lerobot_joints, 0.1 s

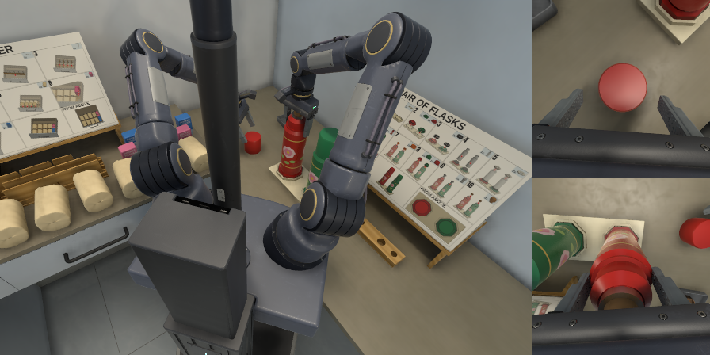R joints -18 34 9 97 -27 61 74, 448 -60 229, 1 0 -100, 53 85 0, 78. L joints 21 55 26 84 -23 46 -79, 546 142 85, 1 -42 -91, -100 -1 0, 100. Torso joints 569. Base. Camera -345 -141 819, 67 15 -73, 26 -96 4
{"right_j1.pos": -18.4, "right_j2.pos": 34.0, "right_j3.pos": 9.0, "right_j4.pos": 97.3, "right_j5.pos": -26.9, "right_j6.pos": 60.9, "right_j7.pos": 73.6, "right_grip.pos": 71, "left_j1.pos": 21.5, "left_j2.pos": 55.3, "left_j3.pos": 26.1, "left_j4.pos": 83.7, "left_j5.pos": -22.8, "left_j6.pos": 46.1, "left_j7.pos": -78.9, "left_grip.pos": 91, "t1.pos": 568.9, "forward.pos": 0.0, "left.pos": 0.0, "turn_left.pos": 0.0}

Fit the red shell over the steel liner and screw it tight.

{"right_j1.pos": -22.2, "right_j2.pos": 34.0, "right_j3.pos": 3.6, "right_j4.pos": 97.4, "right_j5.pos": -23.8, "right_j6.pos": 59.7, "right_j7.pos": 93.6, "right_grip.pos": 60, "left_j1.pos": 21.4, "left_j2.pos": 55.4, "left_j3.pos": 26.1, "left_j4.pos": 83.6, "left_j5.pos": -22.8, "left_j6.pos": 46.2, "left_j7.pos": -78.9, "left_grip.pos": 91, "t1.pos": 568.7, "forward.pos": 0.0, "left.pos": 0.0, "turn_left.pos": 0.0}
